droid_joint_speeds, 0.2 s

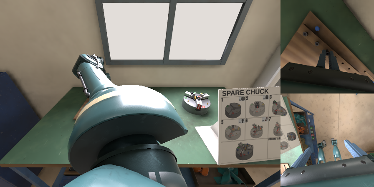R joints 107 18 -73 76 -79 115 -117, 475 -74 333, 0 0 -100, 0 -100 0, 110. L joints 78 117 -118 34 127 -74 18, -88 806 56, 1 0 -100, 95 31 1, 12. Torso joints 361. Base. Head 80 34. Camera 45 87 488, 15 82 -56, 98 -18 0

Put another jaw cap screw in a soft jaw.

[-0.01, 0.01, 0.00, 0.02, -0.01, -0.01, 0.00, 0.00, -0.78, 0.17, 0.72, 0.29, 0.10, -0.19, 0.14, 0.94, 0.007, 0.000, 0.000, 0.00, 0.00, 0.00]
